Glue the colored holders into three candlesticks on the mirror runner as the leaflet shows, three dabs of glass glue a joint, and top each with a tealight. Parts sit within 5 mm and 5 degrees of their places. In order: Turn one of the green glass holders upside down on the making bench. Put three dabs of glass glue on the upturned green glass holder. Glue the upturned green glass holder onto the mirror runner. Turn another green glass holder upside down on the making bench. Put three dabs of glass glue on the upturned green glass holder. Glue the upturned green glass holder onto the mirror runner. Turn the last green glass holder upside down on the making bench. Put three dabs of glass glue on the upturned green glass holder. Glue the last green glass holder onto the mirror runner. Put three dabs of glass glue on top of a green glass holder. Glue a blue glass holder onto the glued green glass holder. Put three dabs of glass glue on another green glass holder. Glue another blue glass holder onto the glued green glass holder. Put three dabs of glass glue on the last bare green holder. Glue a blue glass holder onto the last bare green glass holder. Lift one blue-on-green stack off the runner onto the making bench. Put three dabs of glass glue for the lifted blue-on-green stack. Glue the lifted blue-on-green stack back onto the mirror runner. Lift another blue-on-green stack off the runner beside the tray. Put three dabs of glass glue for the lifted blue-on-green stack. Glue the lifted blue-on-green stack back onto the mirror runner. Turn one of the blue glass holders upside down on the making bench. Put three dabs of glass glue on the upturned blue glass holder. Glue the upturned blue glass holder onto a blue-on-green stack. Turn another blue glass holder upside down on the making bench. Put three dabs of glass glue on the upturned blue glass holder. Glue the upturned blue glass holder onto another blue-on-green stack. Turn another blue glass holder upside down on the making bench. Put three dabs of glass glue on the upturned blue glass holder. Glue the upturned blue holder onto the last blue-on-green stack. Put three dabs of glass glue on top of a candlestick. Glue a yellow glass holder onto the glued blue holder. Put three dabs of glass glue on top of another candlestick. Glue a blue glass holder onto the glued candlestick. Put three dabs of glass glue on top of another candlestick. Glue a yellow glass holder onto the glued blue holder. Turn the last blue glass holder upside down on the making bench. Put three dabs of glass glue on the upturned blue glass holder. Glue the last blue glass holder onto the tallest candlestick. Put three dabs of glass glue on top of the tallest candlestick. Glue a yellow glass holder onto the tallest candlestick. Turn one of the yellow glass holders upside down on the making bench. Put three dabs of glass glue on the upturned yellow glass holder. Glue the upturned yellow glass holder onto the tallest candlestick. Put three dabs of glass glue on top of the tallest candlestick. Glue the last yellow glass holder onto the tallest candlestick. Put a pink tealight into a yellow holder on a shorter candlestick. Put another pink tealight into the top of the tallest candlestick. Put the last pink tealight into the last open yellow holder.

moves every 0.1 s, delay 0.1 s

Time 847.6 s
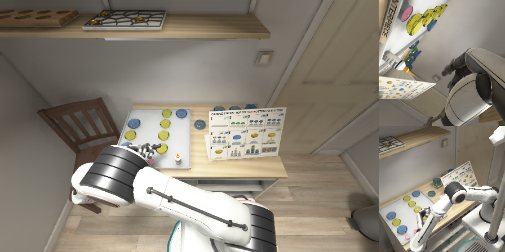C549 R462657340600496508492505600095t522493677i528640679m507579655r486557594l469555584e465572287 E500550

Ri504507498m502552511
Rm501524500
hold
Rm500503500
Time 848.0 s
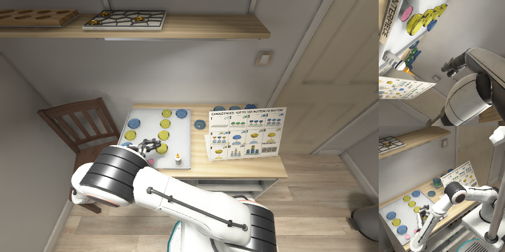C549 R462657340600496508492505600136t522485675i533649677m509647678r486557594l469555584e465572287 E500550

R502499500499500499500t500508501i500496501m500494500
R502500499498500499500t500514501i500490501m500488500
R502500498495500498500t500515501i500487501m500487500
R503500497491501496500t499512500i500489500m500487500
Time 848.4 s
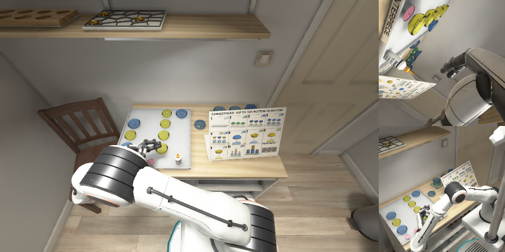C549 R463657340600495508492508599123t522496677i533640678m509639678r486557594l469555584e465572287 E500550

R504500497488501495500t499512500i500489500m500487500
R504500497485501494500t500513500i500489500m500488501
R505499496484501494500t500513500i500489500m500488500
R505499495484502494500t500511500i500489500m500488500
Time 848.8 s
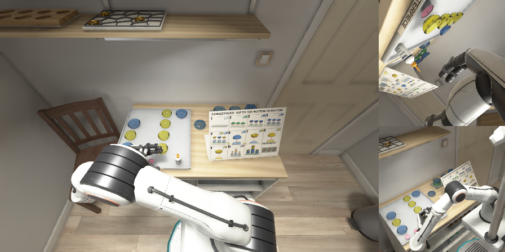C549 R464657339599488508495528596091t521512677i533625678m509623678r486557594l469555584e466571287 E500550

R504499495484502494500t500509500i500489500m500488500
R504500496484501493500t500502500i500489500m500495500
R504500496484501493500t500502500i500495500m500496500
R504501496484501494500t500498500i501500500m500499500
